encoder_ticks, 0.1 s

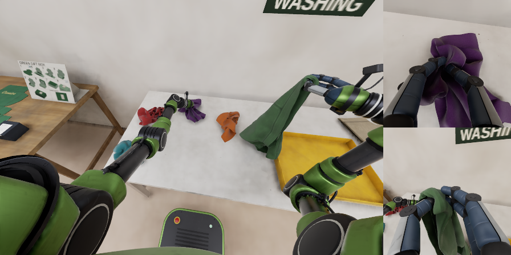R joints 41 37 130 96 -99 83, 553 -333 510, 94 28 -17, 29 -96 0, 0, tips 0 -15 143, 12 -3 144, -12 -4 145. L joints -1 49 33 54 -52 50, 884 140 45, 71 0 -71, 0 -100 1, 3, tips 0 3 146, 12 -9 150, -12 -26 145. Torso joints 541. Base. Head 8 52. Camera 110 9 760, 61 9 -79, 14 -99 0
2514,2465,3532,3141,920,2995,0,0,-15,143,12,-3,144,-12,-4,145,2039,2607,2428,2666,1457,2621,3,0,3,146,12,-9,150,-12,-26,145,541,0,0,2048,2139,2639

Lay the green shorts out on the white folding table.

2514,2465,3532,3141,921,2995,0,0,10,129,12,-21,132,-12,-24,132,2040,2607,2429,2666,1457,2621,28,0,32,149,12,-32,150,-12,-46,147,541,0,0,2048,2139,2639
